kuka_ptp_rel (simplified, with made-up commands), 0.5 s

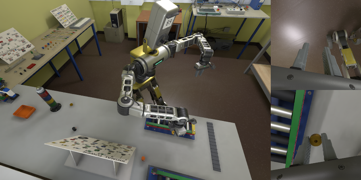R joints 99 49 -102 92 -85 84 -20, 484 -253 892, 0 0 -100, 89 -45 0, 24. L joints 94 79 -86 130 -85 95 27, 320 300 927, 0 0 -100, -41 -91 0, 30. Torso joints 347. Base. Camera 587 -632 1665, -51 43 -74, 67 74 -4

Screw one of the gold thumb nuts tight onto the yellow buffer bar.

R: PTP_REL {A1 -2.13, A2 -8.43, A3 3.27, A4 -7.57, A5 -0.06, A6 1.67, A7 -45.03}
R: GRIP(0.0)
